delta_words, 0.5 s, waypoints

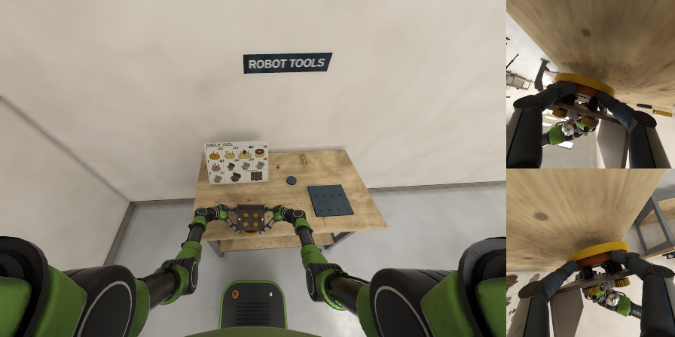R 51 967 381, -81 58 -6, 0 -11 -99, 72, tips 0 -29 146, 12 37 145, -12 85 142. L -80 967 382, 81 58 -10, 3 13 99, 59, tips 0 19 145, 12 -30 146, -12 -85 141. Base. Head 0 52. Camera 1023, 0 79 62, 100 0 0

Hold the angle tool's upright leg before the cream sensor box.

R left 6 up 2 tipaway 1 close 17t500508499i500491503m500499499 L right 5 up 3 away 1 tipaway 1 ccw 1 open 12t500502500i500479501m500500500 B500500500 E500500
